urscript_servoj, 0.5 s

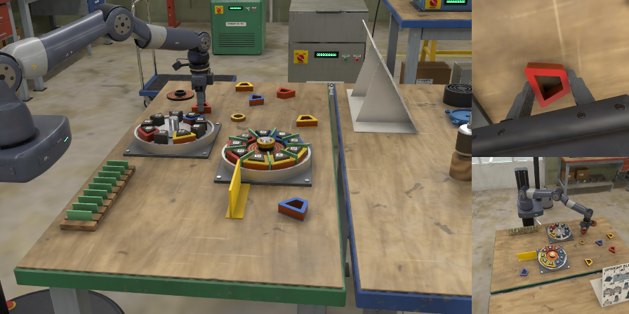R joints -53 85 20 0 75 -130, 468 544 22, 1 0 -100, -6 100 0, 52. Torso joints 590. Base. Camera 804 -1153 641, -12 89 -43, 99 12 -3
servoj([-0.9283, 1.4780, 0.3443, -0.0043, 1.3145, -2.2762])
rq_move(135)
set_torso([0.590])
set_base([0.000, 0.000, 0.0000])

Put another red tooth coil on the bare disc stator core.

servoj([-0.9235, 1.3784, 0.4971, -0.0012, 1.2553, -2.2034])
rq_move(154)
set_base([0.000, 0.000, -0.0005])
